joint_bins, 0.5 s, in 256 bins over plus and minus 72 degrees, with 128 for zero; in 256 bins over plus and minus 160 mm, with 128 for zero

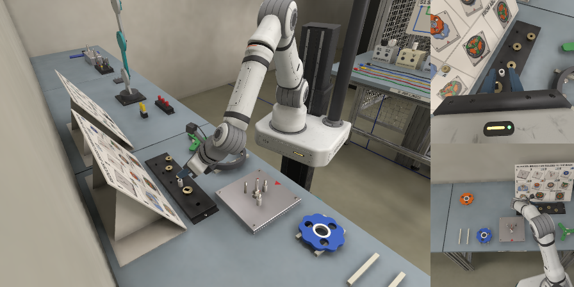R joints -9 33 103 -58 56 -57, 629 -68 83, 19 -67 -71, -96 -26 0, 26. Torso joints 455. Camera 1033 436 619, -61 -55 -56, -65 76 -4

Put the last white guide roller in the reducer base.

128 130 128 127 128 130 61 128
